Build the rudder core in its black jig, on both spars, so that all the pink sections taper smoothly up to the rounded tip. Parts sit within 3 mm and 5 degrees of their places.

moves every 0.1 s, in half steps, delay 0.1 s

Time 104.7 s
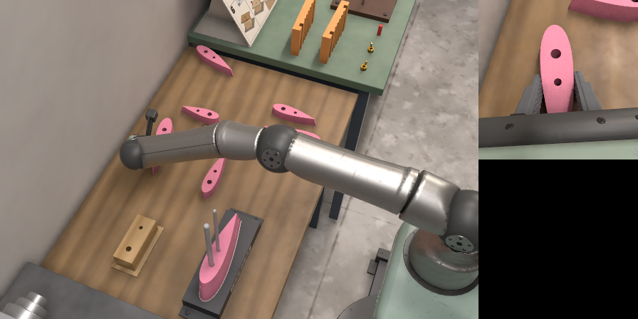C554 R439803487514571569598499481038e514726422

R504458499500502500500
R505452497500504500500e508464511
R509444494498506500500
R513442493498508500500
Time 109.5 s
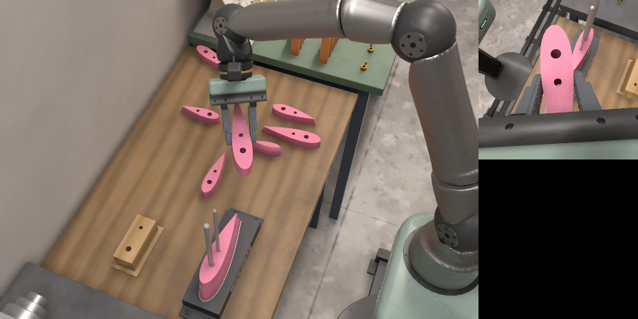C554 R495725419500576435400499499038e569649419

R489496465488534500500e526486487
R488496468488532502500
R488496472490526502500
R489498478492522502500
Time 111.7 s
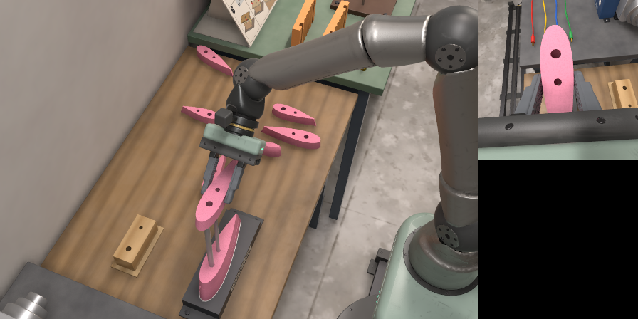C554 R482727388467564431410500543038e574643408

R494514489
R498508492
hold
R500500500
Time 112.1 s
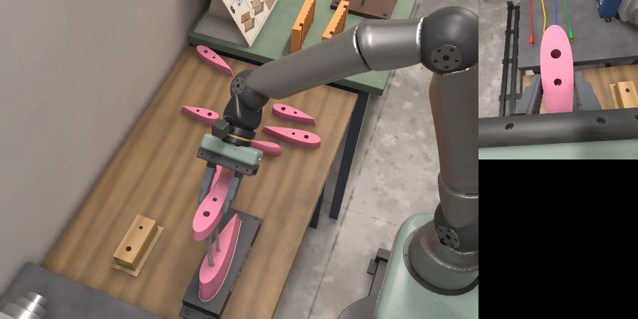C554 R481730386467564431410500543038e573643408

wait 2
R498502500
R498504500
R500506500502500500500
R500506498504500497500
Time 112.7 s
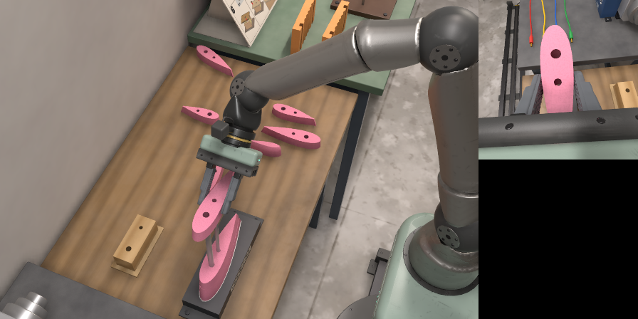C554 R481731386467565431410499543038e572643408

R498508498505500497500
R498510500507500496500
R500510500507500496500
R500512498507500496500
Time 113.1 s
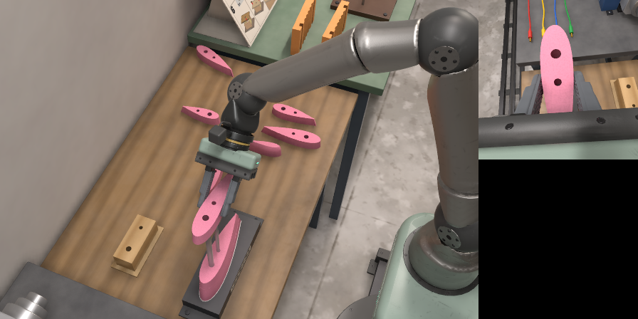C554 R481733385468569435410500543038e572643407

R500512500506500499500
R500512500
R500512500
R498512500500498500500
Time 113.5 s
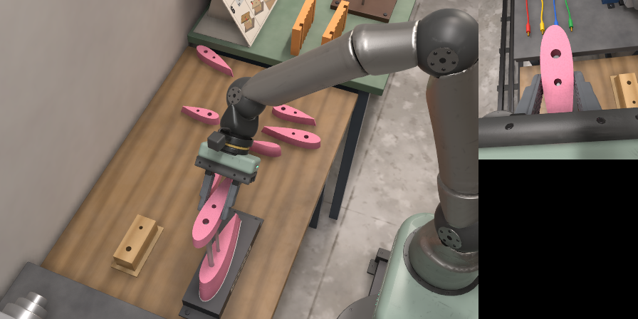C554 R481736385469571436410499543038e571644407

R500510500
R500510500
R500508500500498500500
R498506500
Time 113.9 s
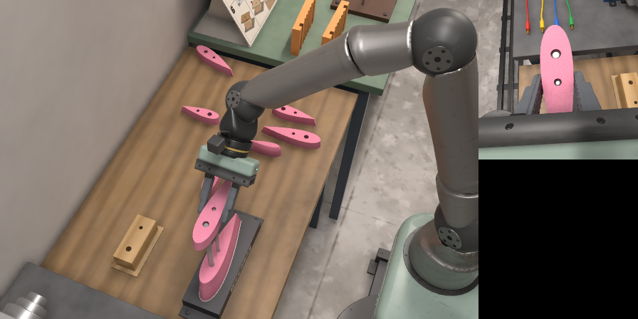C554 R481738385470571436409499542038e569645409

R500504500
hold
hold
hold
R500510500
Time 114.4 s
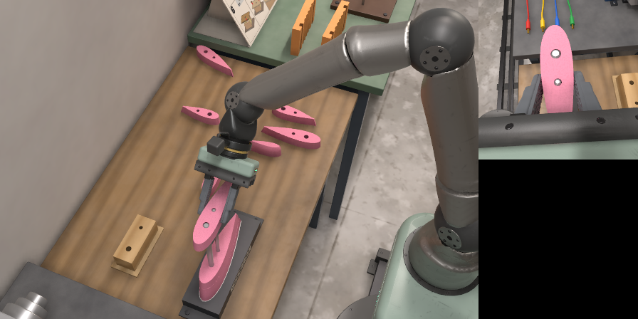C554 R480738385470571436409499542038e569645409

R500518500
R500528500
R500534500
R500542500
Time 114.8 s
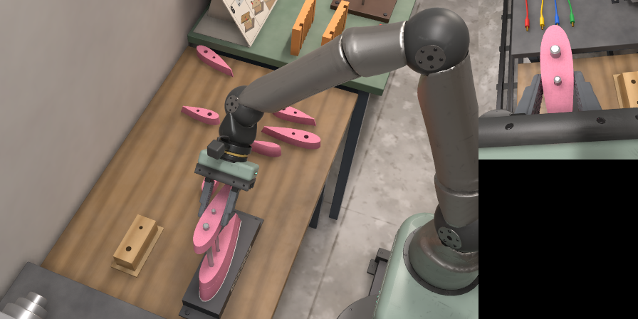C554 R481742385470571436409499542038e567646411

R500548500
R500550500
R500550500
R502550500e480524531
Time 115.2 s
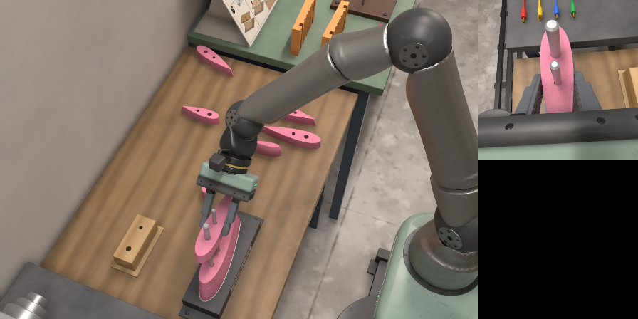C554 R480754385470571436409499542038e561651417

R502550500
R500550502
R500548500
R500540500
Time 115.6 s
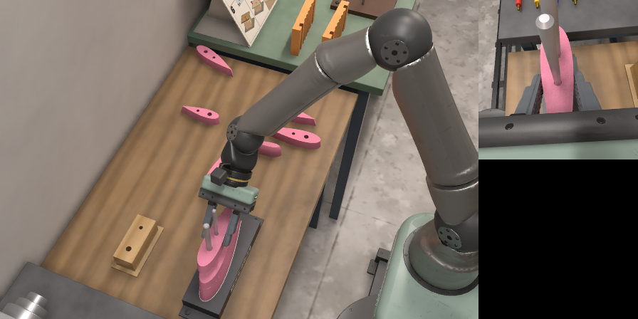C554 R481765385470570436409499542038e556657423

R500532500
R498524500
R498516500
R500508500
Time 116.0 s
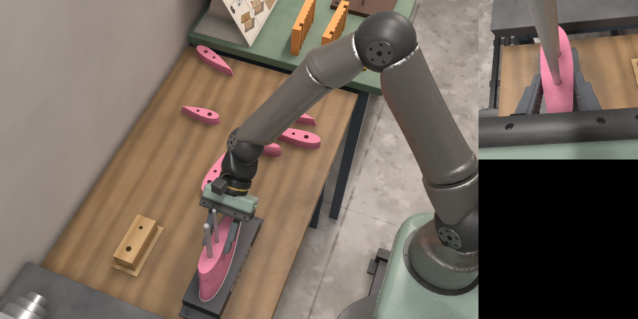C554 R480772385470571436409499542038e554660426

hold
R500500500
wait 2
R500502500
hold
R500504500
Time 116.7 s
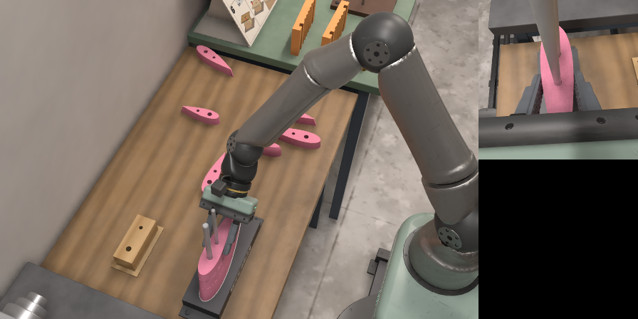C554 R480773385470571436409499542038e553660426

R502506500
R500508500500498500500
R500508500
R500508500
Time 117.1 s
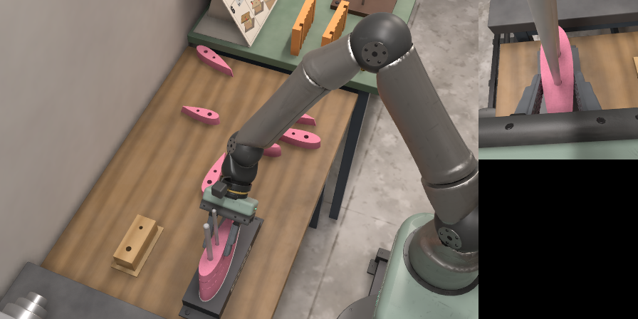C554 R480774385471571436409499541038e552661427

R500508500
R500508500
R500500500
hold
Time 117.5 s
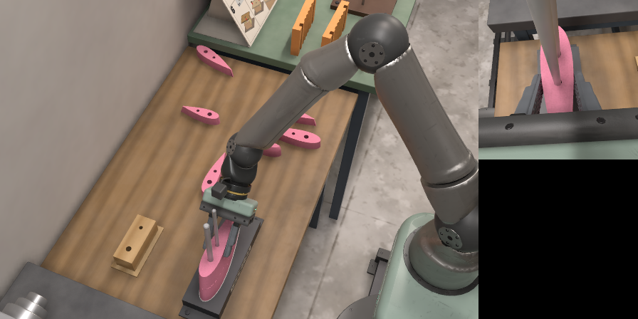C554 R481775385471570435409499541038e552662427

hold
hold
hold
hold
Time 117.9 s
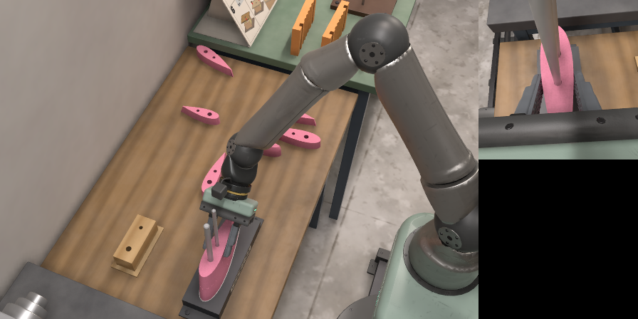C554 R481775385471571436409499541038e552662427

R500500500500500500526
hold
hold
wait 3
R502490510
